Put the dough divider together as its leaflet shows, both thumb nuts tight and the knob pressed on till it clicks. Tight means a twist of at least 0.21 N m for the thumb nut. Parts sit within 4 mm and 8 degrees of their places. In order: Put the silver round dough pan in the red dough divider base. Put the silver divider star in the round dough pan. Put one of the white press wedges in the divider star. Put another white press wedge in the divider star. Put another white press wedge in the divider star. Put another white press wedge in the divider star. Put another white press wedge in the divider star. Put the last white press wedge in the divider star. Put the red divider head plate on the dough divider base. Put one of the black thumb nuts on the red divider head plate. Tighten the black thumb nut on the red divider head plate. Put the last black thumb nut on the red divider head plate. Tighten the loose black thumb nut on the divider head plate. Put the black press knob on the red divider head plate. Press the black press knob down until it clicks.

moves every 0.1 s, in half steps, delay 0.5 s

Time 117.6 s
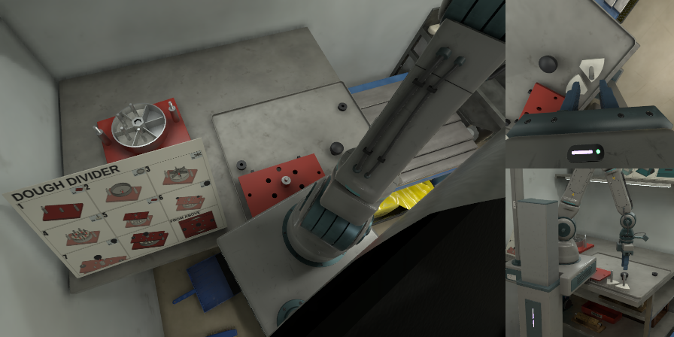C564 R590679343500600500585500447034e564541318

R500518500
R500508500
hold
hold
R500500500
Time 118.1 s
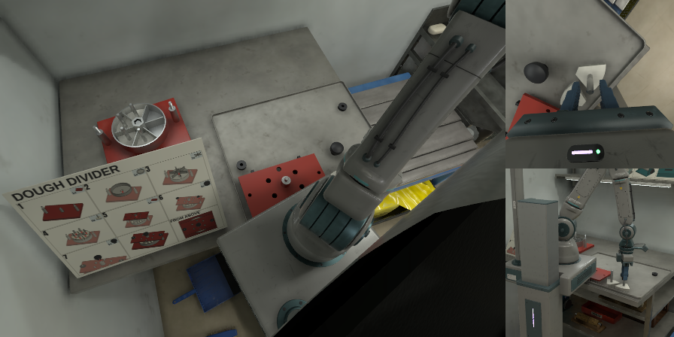C564 R590691343500600500585500447034e573547327

hold
R500500500500500500490
R503502500
R503502500500500500477
hold
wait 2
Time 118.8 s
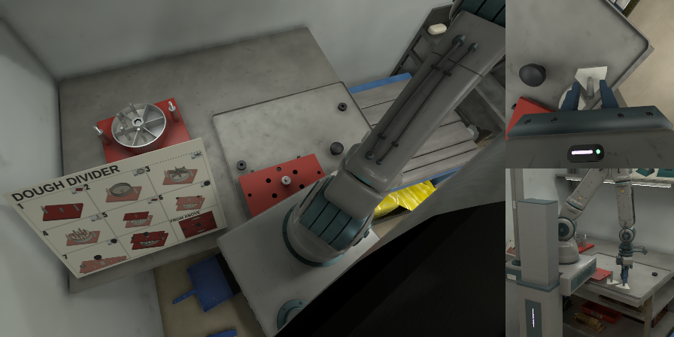C564 R590692343500600500585500447034e574548328

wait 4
R500478500
R500452500
R494424501501498498500
R482414507500496500500
R450432523500494500500
R417458541500490500500
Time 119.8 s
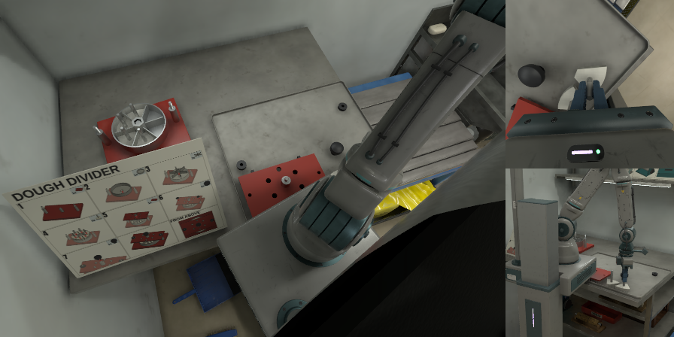C564 R591692343500600500585500447012e573547327

R399478549500486500500
R396482550499486502500
R397482548499486502500
R396480550500486500500
R395482551502486501500
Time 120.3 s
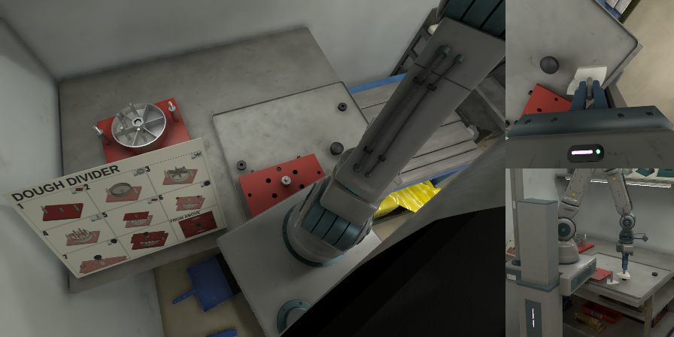C564 R584675346501600501586500450012e556538315

R393482550502486501500
R392482552500486503500
R392480552500486500500
R392480552500486500500
R395482551500484500500
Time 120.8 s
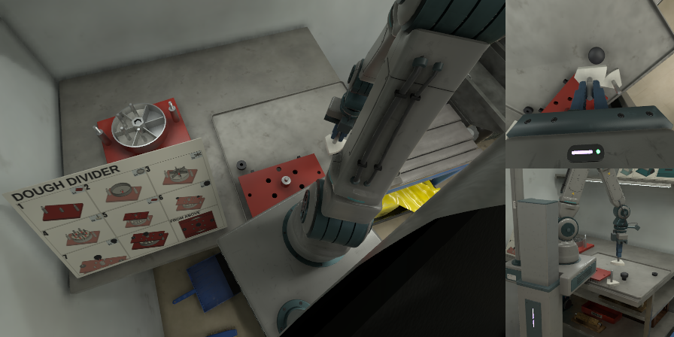C564 R558670359501600500592499461012e545537314

R397484551500486503500
R397484551500486503500
R397484551500486500500
R396484550500484500500
R391488543502484501500
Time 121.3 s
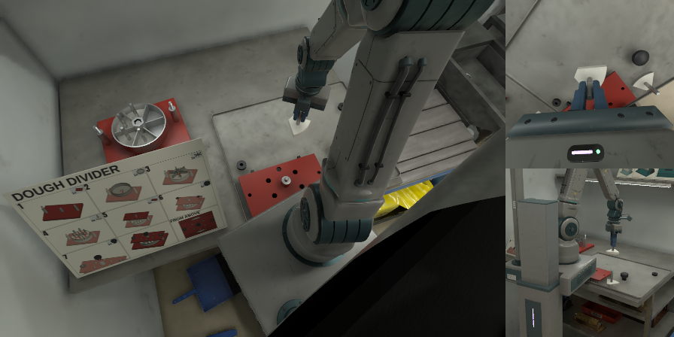C564 R531666372501600500596499472012e537538318

R387490535502482501500
R386490522500482500500
R388488514500480500500
R388490499502478501500
R386492490502478501500e460520517
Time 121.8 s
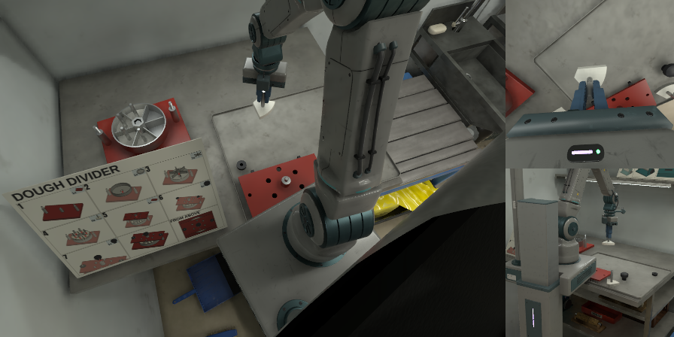C564 R505662385501600500599499485012e528542327

R384496481499476502500
R386500480499476502500
R388504476500476500500
R386504472502476501500
R387502471502476501500
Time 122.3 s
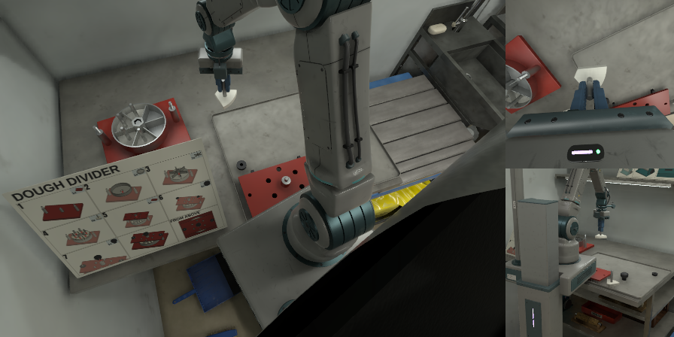C564 R476659389501600501600499503012e517547333

R388500469500476500500
R395508470500476500500
R406520472500480500500
R440538480499488502500
R474548491500494503500
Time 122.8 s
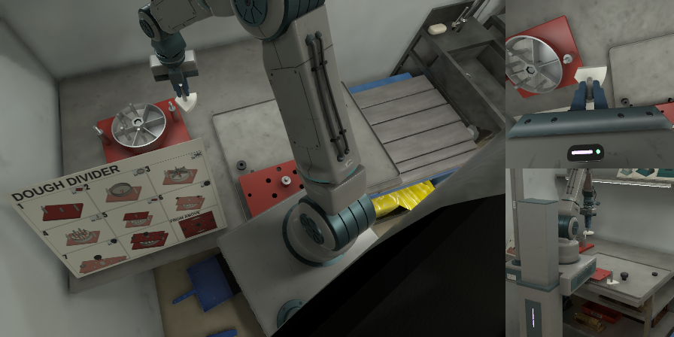C564 R447660383500600501597500524012e504555336

R497548498
R503540500
R501530498
R500518500
R500508500
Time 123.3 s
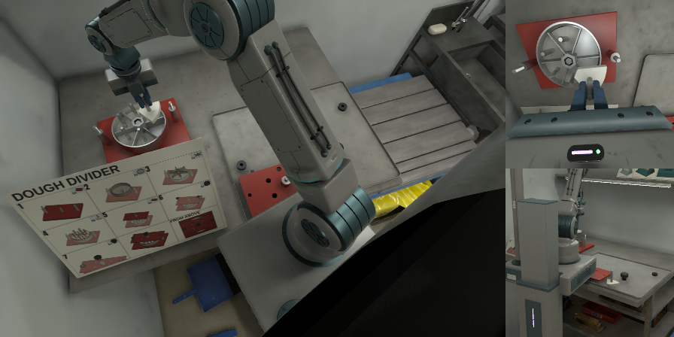C564 R425663377501600500592499539012e492563338

hold
hold
hold
R502500501
R502502501
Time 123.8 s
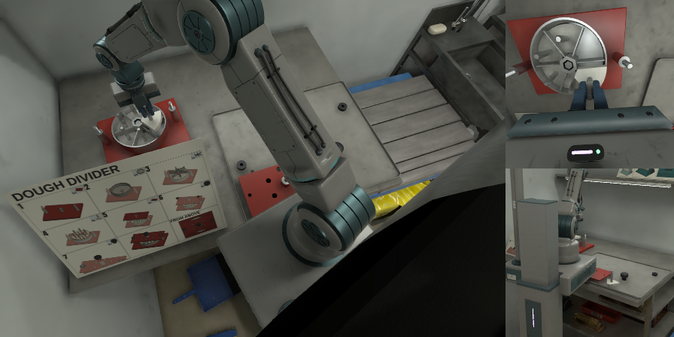C564 R425673376500600501592500540012e490567340

R502506501
R502510501
R500512500
R500514500
R500514500
R501514498
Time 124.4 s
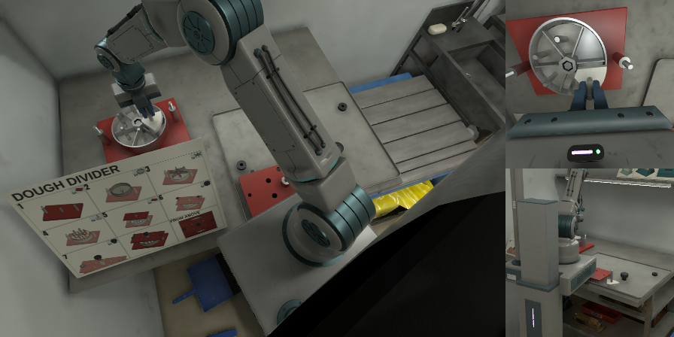C564 R425674377500600501592500539012e490567340

R501514498
R501516498
R502518501
R502518501
R500520500
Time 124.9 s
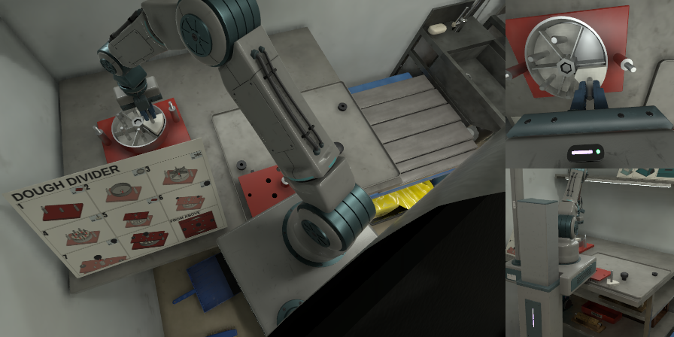C564 R425677377500600501592500539012e489568341

R500520500
R500520500
R500518500
R500516500
R500512500
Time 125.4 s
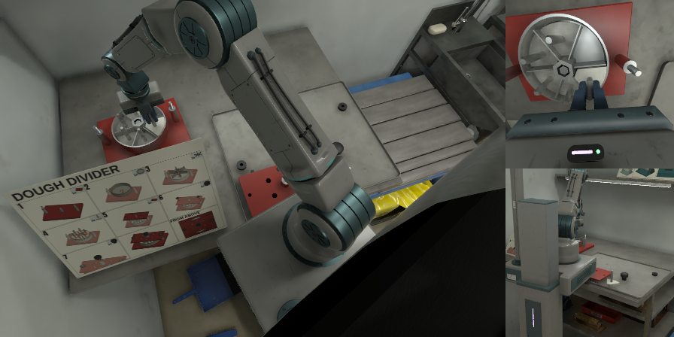C564 R425682377500600501592500539012e487571342

R500510500
hold
R501504498
hold
hold
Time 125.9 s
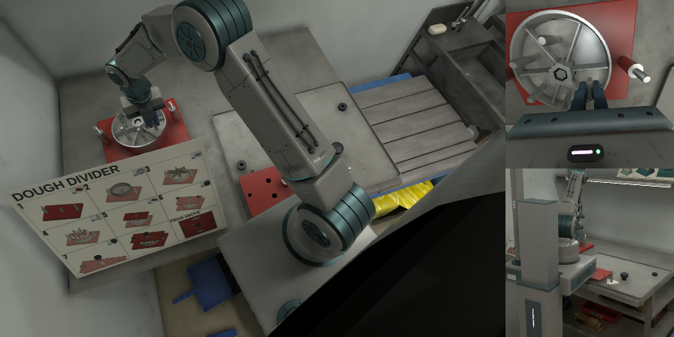C564 R425686377500600501592500539012e486573342

R502502501500500500515
hold
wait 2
R500498500
hold
hold
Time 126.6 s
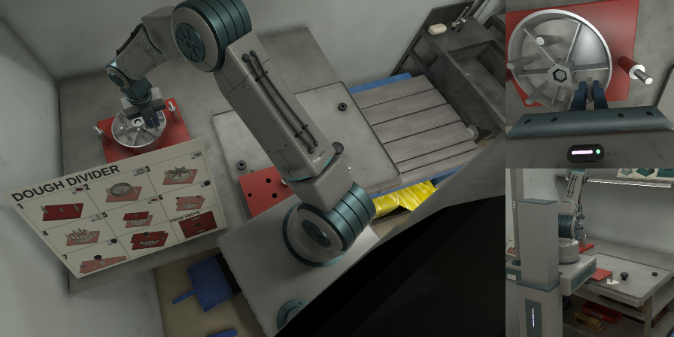C564 R425687377500600501592500539027e486573343

hold
R501482498
R501460498
R501436498
R504424498
R523426502498504499500e537460490
R552438507497510498500
R583462509495516496500
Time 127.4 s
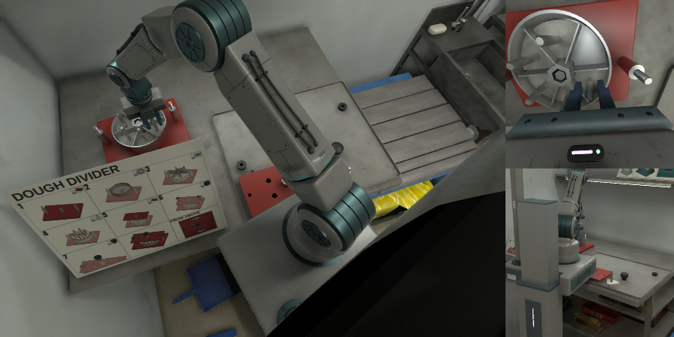C564 R425685377499600501592500539027e487571342

R602482506492518497503
R612496506492520497500
R613500509494520498500
R613498509494520498500
R614496508491520498500
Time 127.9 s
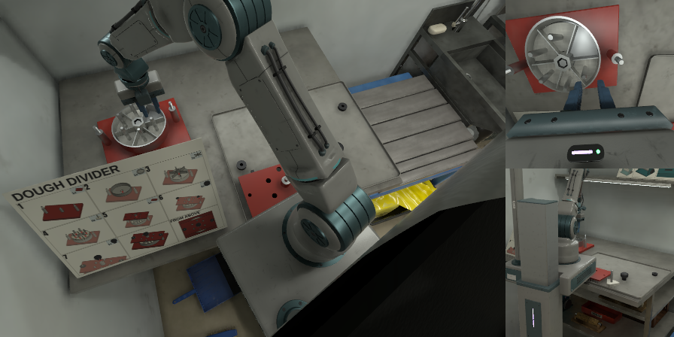C564 R432669377500600500594500535027e497561339

R612496506491520498500
R611498505494520498503
R607496507494520498500
R610496510493518500500
R612496514493520500500
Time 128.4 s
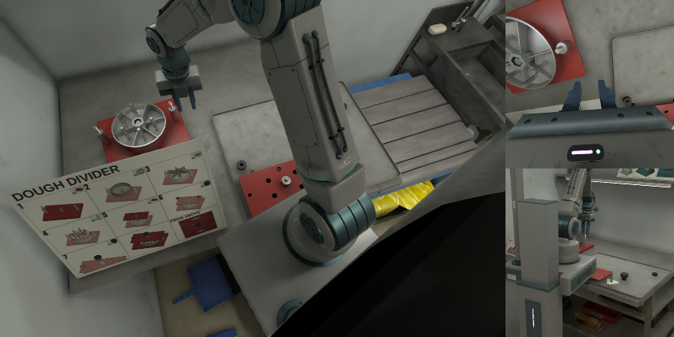C564 R457667379501600495598500520030e509553337

R612498514493520500500
R611500505493520500500
R611500498493518500503
R611502488493518500500
R608504476493518500500
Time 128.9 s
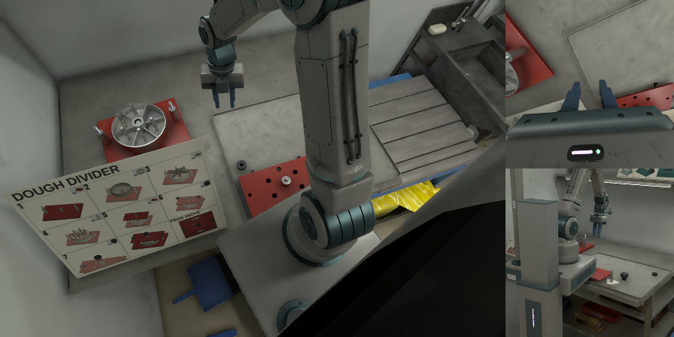C564 R488666381500599488600500502033e525547335

R603502462493518500500
R599500454493518500500
R593502442494516501500
R589506434494514501500
R588508426494514501500
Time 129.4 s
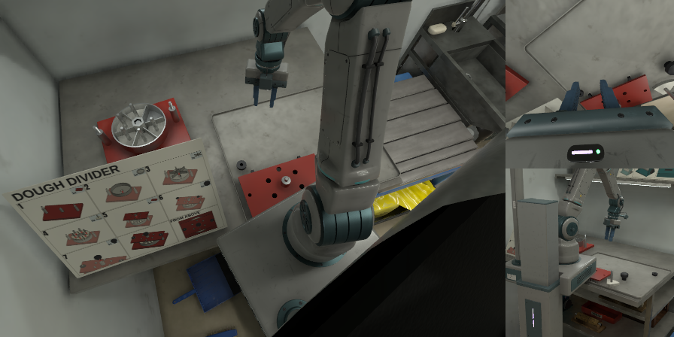C564 R514666381497598482599500486036e534545334

R586510424494514501500
R586512424494514501500
R583512425494512501500
R582512424494512501500
R581512421494512501500
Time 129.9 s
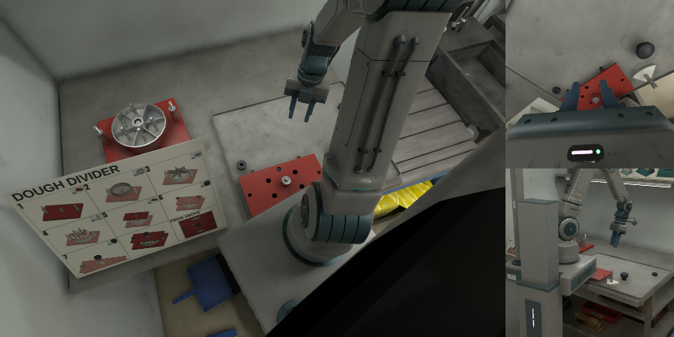C564 R538667368493597478596500472036e543541327

R577518427494512501500e539502491
R567526437494512501500
R543536462
R520544483
R505546496
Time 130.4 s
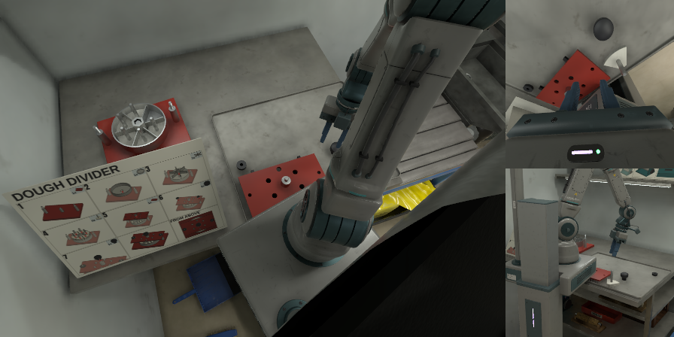C564 R559670349489596475592500461036e550539320

R502544501500500500497
R500542503
R499542502
R500538500
R500530500
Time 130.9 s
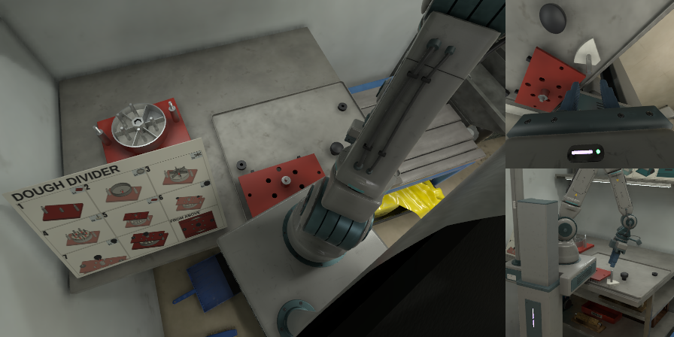C564 R573679335486595472589500454036e561543326

R502522501
R499514502
hold
R500502500
hold
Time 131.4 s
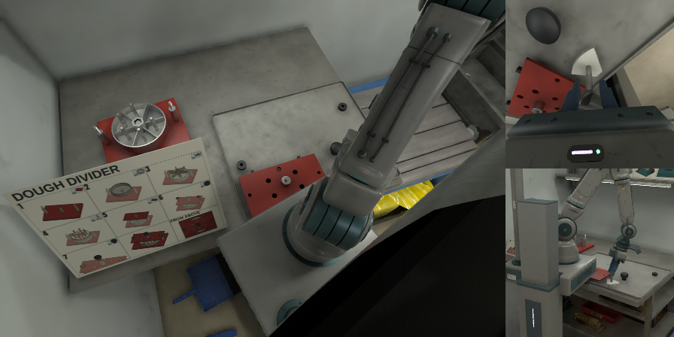C564 R573688336486595472589500454033e565548334

hold
hold
R498498499500500500492
R497498500
hold
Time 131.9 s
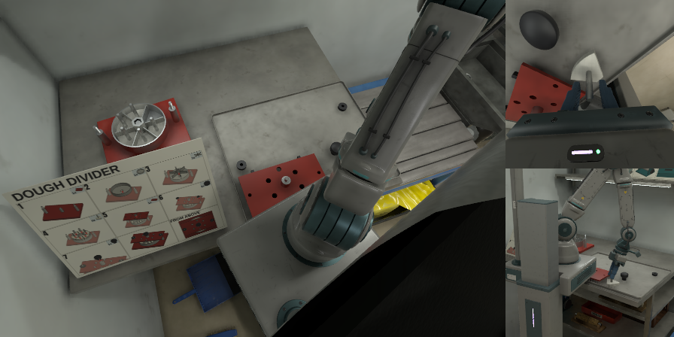C564 R573692336486595473589500454033e567550337

hold
R500500500500500500476
hold
hold
hold
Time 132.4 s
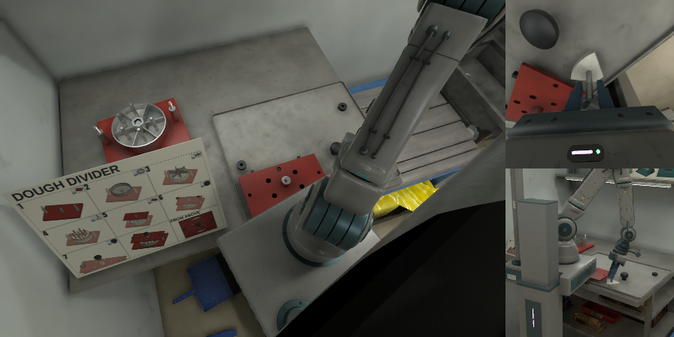C564 R573692336486595473589500454025e567550337

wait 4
R498478499
R498454499
R499428502
R495416506500502500500
R471426526500506500500
R439448542498510499500
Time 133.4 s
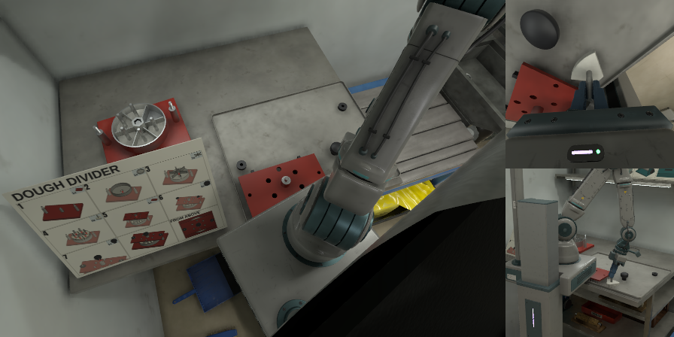C564 R573690336486595472589500454011e566549336

R418468556497512500500
R415476561499512502500
R413480563502512501500
R411482563502514501500
R408482564502514501500
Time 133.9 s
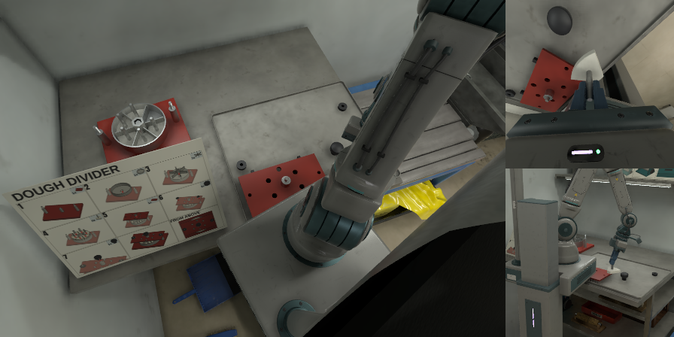C564 R569674339485595473587500451011e557540322

R409482562500514503500
R410484560502514501500
R409488559500514500500
R409488562500514500500
R408488564499514502500
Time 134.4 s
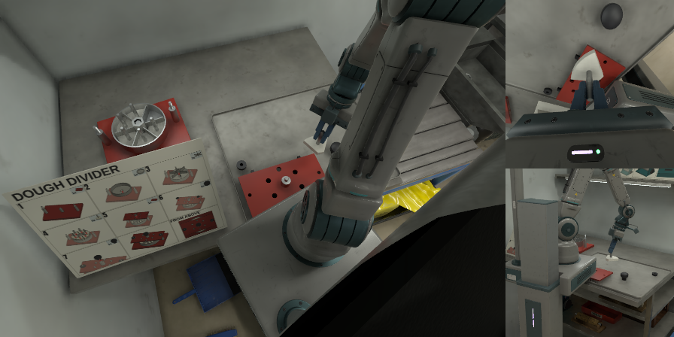C564 R547668355483595474581499442011e548539321

R409484562502514501500
R407480558502514501500
R406478552502514501500e476512522
R404480548500516500500
R403484543500518500500
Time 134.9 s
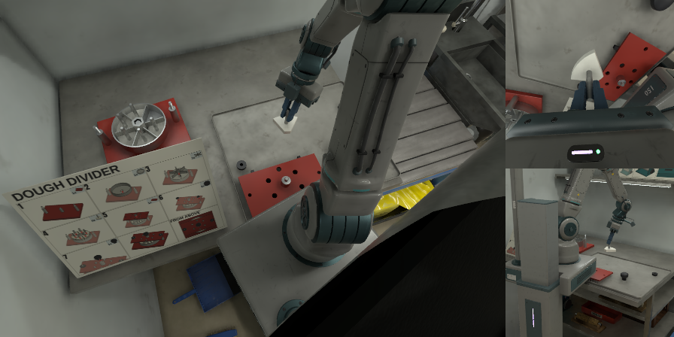C564 R524664370480595477574499433011e541541327

R399488535502518501500
R397490525502520501500
R395490517502520501500
R392494507502522501500
R388500499499522502500
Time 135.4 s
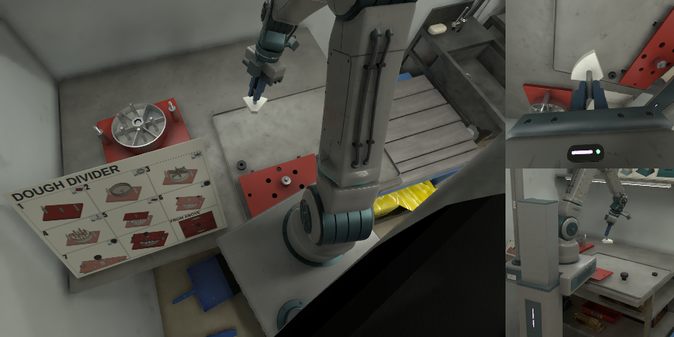C564 R500660385477595479564499423011e534544333

R389502495499522502500
R392502494500522500500
R392500497502522501500
R393498500502522501500
R392500504502522501500
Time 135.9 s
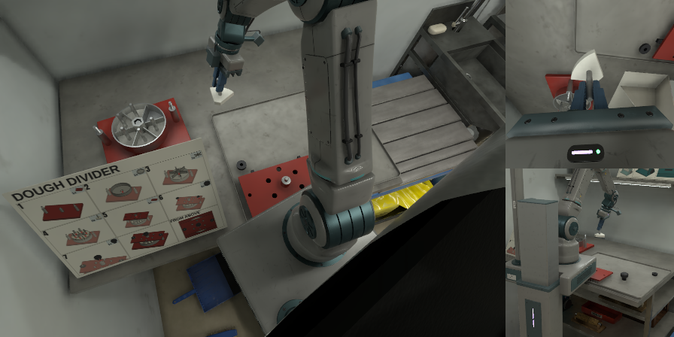C564 R471658389473595485548499412011e521549337

R392500504500524500500
R392502504500524500500
R395506504502522501500
R413522500502516501500
R438538493502512501500
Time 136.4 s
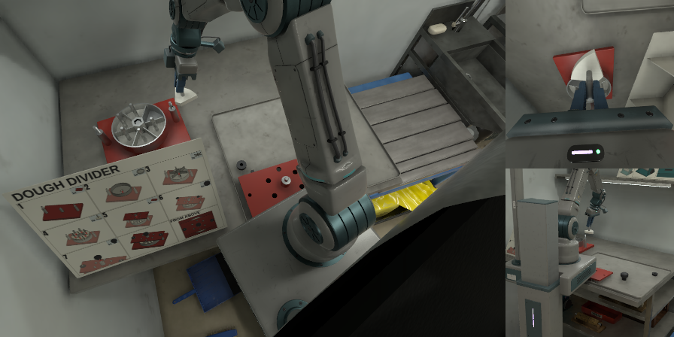C564 R446658389471595490532499405011e510552337

R469546495
R490546497
R501540498
R501532498
R500520497
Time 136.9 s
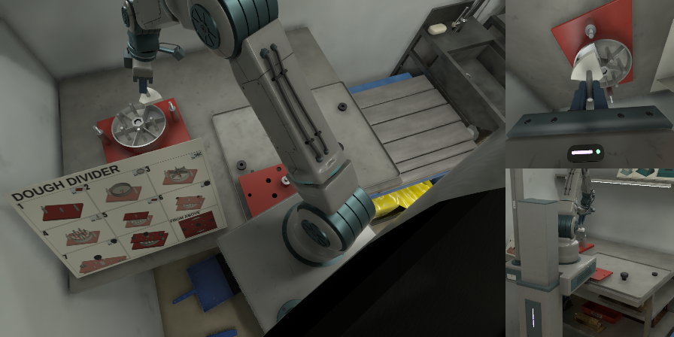C564 R421661390470595495515499401011e494561337

R501514498
hold
hold
hold
hold
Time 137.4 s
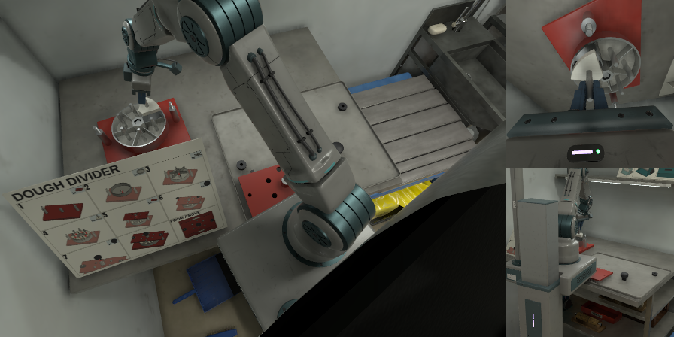C564 R418672389469595496513500401011e489567340

hold
R499500502
R497502500
R497508500
R499510502
R499512502
R500514500
R501516498
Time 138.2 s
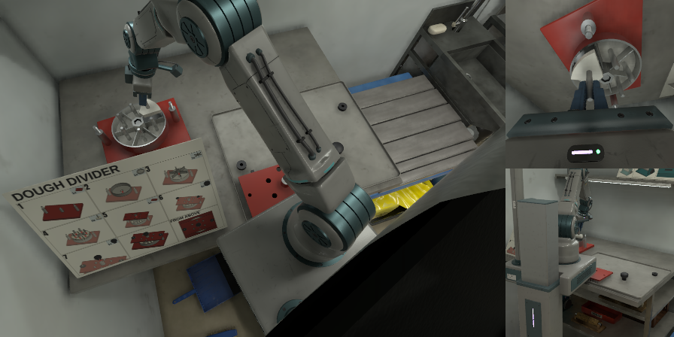C564 R418673389469595496513500401011e489568340

R503516500
R502514501
R500512500
R498514499
R498516499
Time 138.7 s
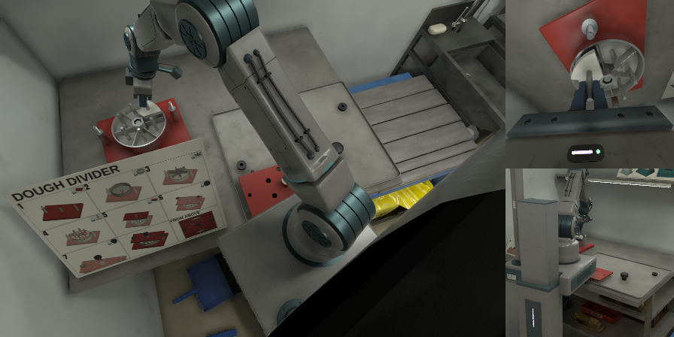C564 R417676390469595496513500401011e488569341

R498518499
R501518498
R501520498
R503520500
R502516501e502510511
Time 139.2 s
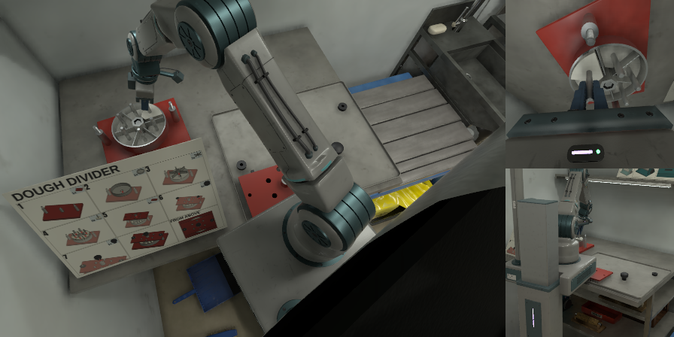C564 R418680389469595496513500401011e487571342

R500512500
R499508502
R499506502
hold
R500502500
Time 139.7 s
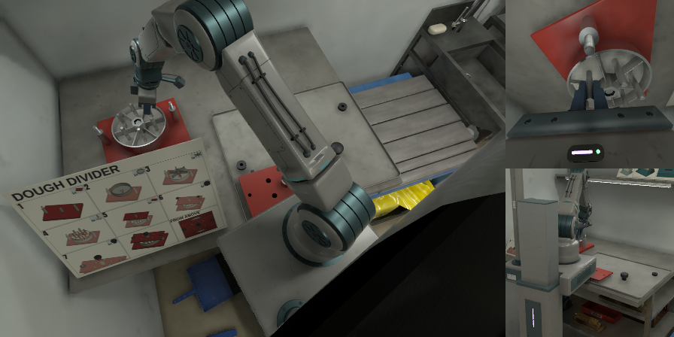C564 R418685389469595496513500401011e487574344

hold
hold
R500502500500500500515
hold
R500500500
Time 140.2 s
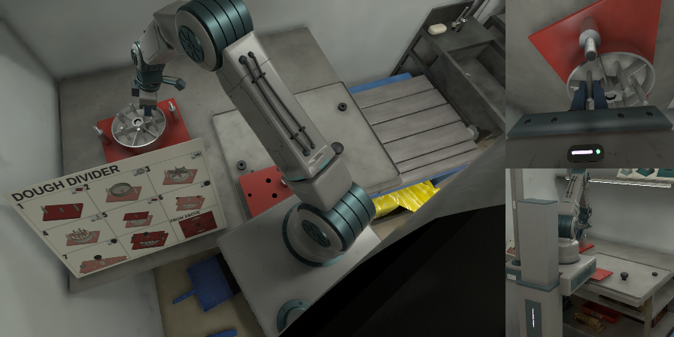C564 R417686389469595496513500401011e486575345

hold
hold
hold
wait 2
R500480500
R500460500
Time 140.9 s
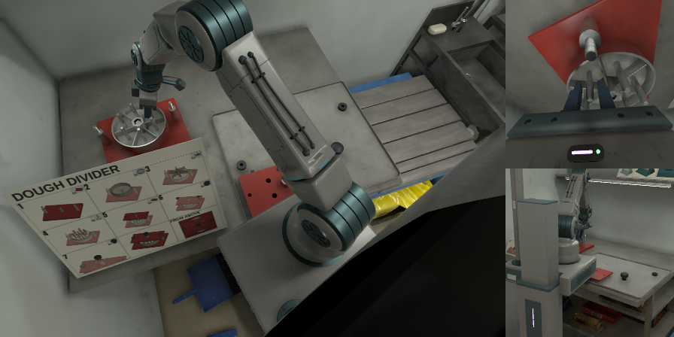C564 R417686389469595496513500401026e486575345

R503436500
R508428499
R528432496500492497500
R549444494501480496504
R568466496500470493500
R578484499502466491503
R581498498502464491500
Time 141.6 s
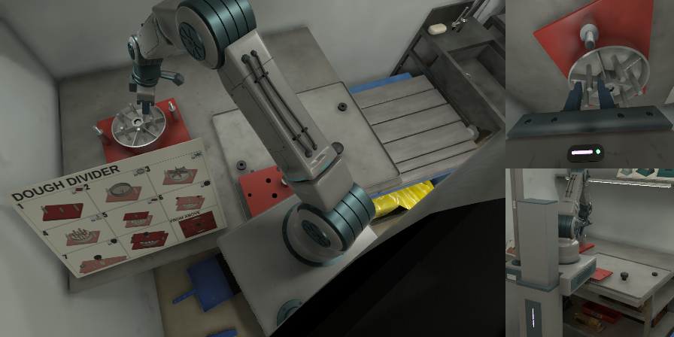C564 R418679389469595496513500401026e488571342

R581500498503464492503
R584500498503464492500
R585498496503464492500
R586496494503462492500
R586494494505462494505
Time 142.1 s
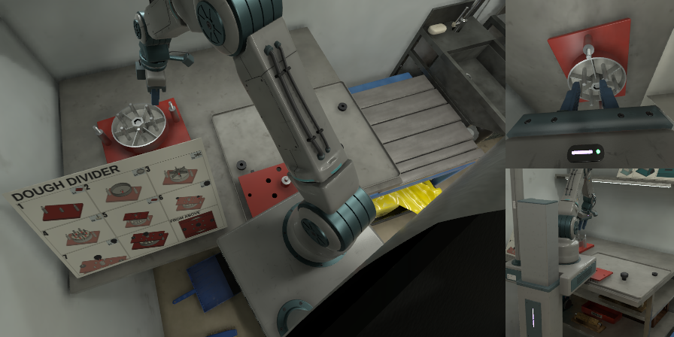C564 R432668388475597491533500406034e499560340

R585494496505464494500
R585496496506464492500
R582498494506464492500
R580498490506464495503
R574500485505464496500
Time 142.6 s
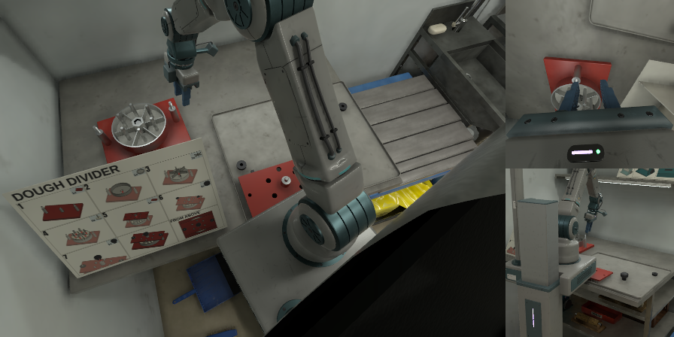C564 R452667387484598488559500419037e506556340

R570504480505464496500
R561508475505462496500
R559510471505462496500
R557514467505464496500e529484484
R553514465504464498503
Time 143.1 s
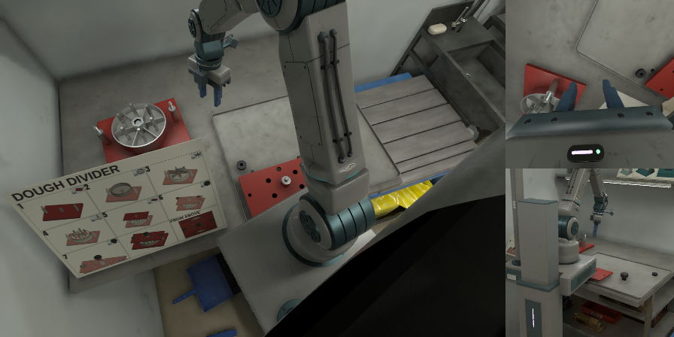C564 R475666385493599490584500445045e517549336

R551514461506464499500
R550514460506462499500
R549514457506462499500
R548512459503464500500
R548514459503464500500
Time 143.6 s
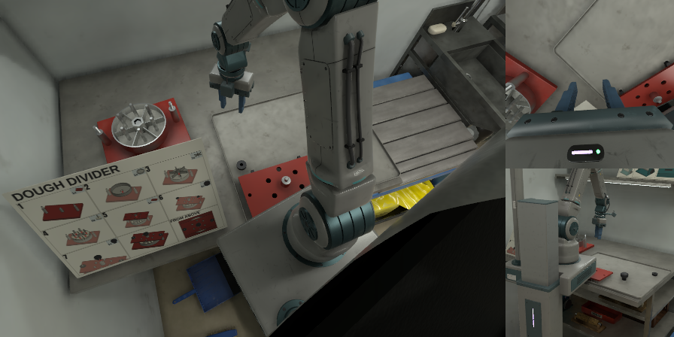C564 R490669377498600493597500475046e525545331

R544516461504464501500
R539516467504468501500
R533514472503474500500
R524510481503482500500
R515506486500488500500
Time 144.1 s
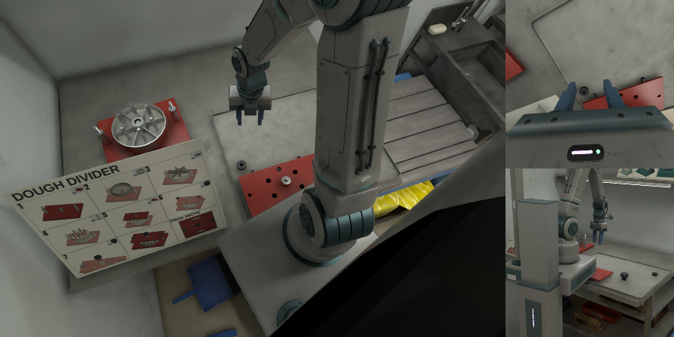C564 R502672368500600497600500504048e529542326

R508502493500494500500
R501500498
hold
hold
hold
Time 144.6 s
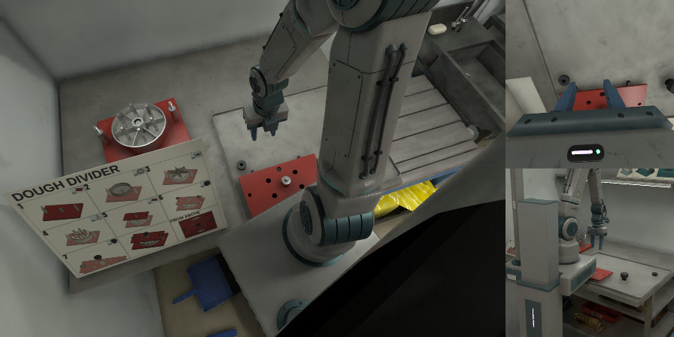C564 R511676360500600501596500530048e533540323

B496500500
B484500500
B468500500
B453500499
B445500499
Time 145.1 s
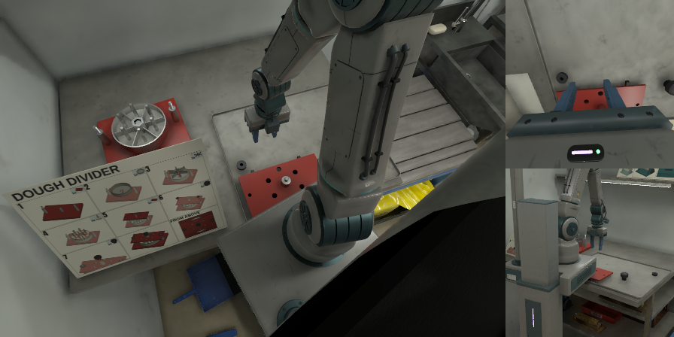C564 R512676359500600501595500532048e533540323

B444500499
B450500499
B462500499
B479500499
hold
